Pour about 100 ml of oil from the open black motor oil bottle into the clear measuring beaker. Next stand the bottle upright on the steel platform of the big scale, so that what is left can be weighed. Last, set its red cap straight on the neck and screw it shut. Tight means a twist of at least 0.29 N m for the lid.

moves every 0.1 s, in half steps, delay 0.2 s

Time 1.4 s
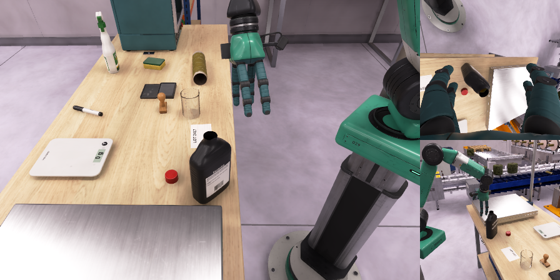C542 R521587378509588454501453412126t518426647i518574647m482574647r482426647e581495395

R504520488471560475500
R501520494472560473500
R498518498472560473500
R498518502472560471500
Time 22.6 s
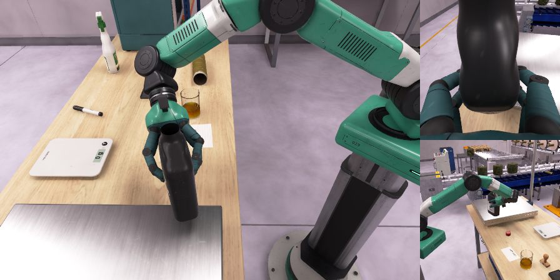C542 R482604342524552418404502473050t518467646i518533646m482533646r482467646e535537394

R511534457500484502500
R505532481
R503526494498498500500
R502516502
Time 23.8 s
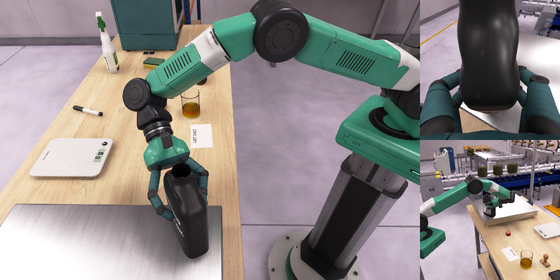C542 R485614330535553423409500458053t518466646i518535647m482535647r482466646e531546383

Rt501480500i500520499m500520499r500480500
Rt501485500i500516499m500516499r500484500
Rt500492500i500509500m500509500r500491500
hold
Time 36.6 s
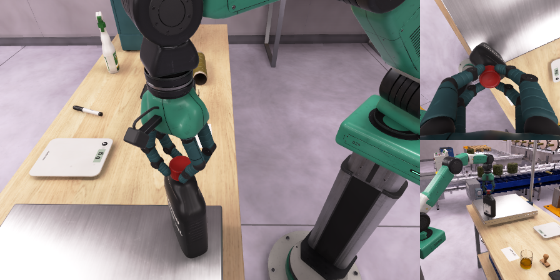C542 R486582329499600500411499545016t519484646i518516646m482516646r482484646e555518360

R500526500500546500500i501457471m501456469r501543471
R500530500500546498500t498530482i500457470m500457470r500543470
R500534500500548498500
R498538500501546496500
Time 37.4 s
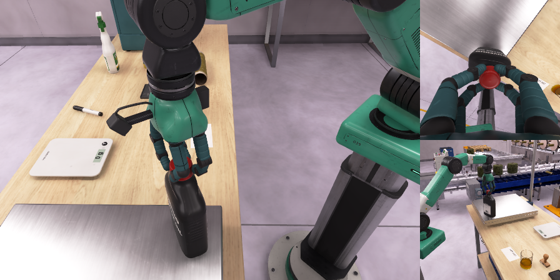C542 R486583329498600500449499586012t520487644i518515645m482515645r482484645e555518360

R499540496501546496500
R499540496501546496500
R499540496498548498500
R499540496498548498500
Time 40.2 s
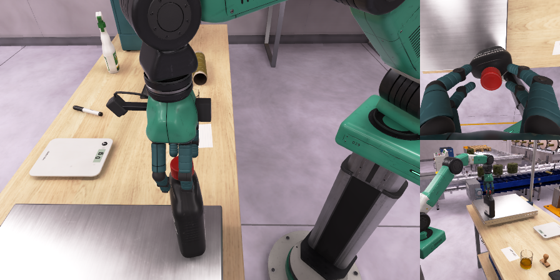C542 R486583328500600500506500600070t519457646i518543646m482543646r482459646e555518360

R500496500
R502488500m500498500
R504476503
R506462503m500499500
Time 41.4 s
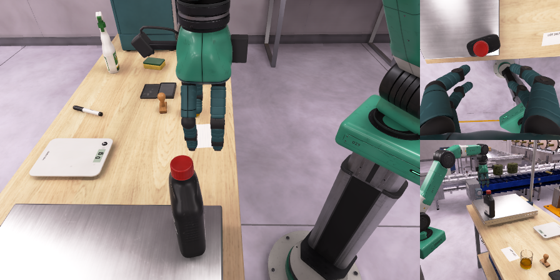C542 R499563334500600500506500600070t519457647i518543647m482543647r482457647e566507365

R522486512
hold
hold
hold
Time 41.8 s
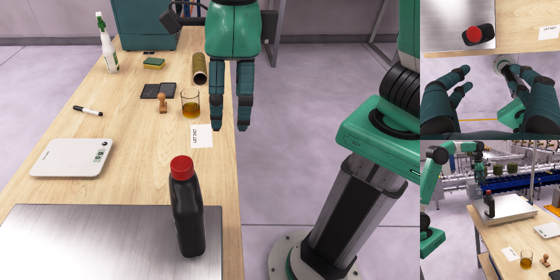C542 R507558338500600500506500600070t519457647i518543647m482543647r482457647e575500369

hold
hold
hold
hold
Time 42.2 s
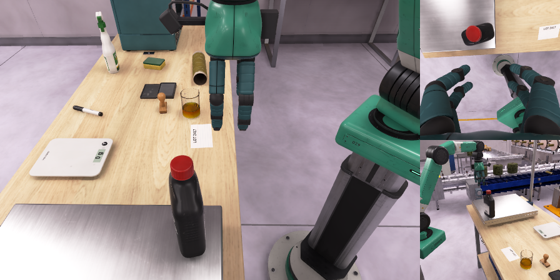C542 R507558338500600500506500600070t519457647i518543647m482543647r482457647e575500369

hold
hold
hold
hold
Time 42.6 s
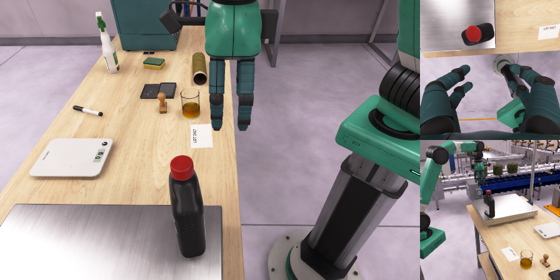C542 R507558338500600500506500600070t519457647i518543647m482543647r482457647e575500369

hold
hold
hold
hold
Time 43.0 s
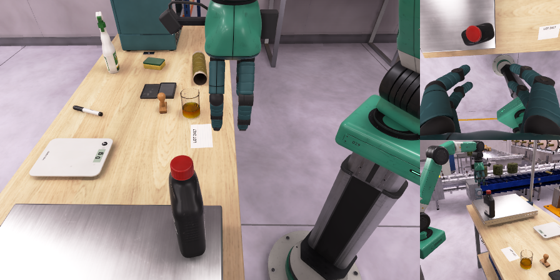C542 R507558338500600500506500600070t519457647i518543647m482543647r482457647e575500369

hold
hold
hold
hold
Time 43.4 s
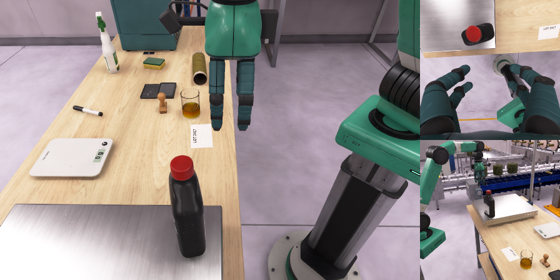C542 R507558338500600500506500600070t519457647i518543647m482543647r482457647e575500369

done
